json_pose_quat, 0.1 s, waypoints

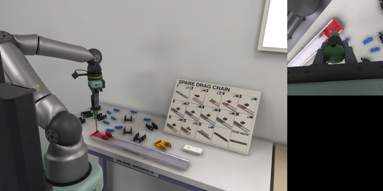R 380 146 184, 0 -1 -100, 64 77 -1, 32. Base. Camera -469 -567 603, 83 45 -32, 48 -88 2
{"arm": {"position": [0.380, 0.146, 0.184], "rotation": [0.000, -0.340, -0.940, 0.003], "gripper": 0.032}, "base": [0.000, 0.000, 0.000]}

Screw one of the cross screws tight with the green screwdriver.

{"arm": {"position": [0.380, 0.146, 0.185], "rotation": [0.000, -0.155, -0.988, 0.003], "gripper": 0.022}}
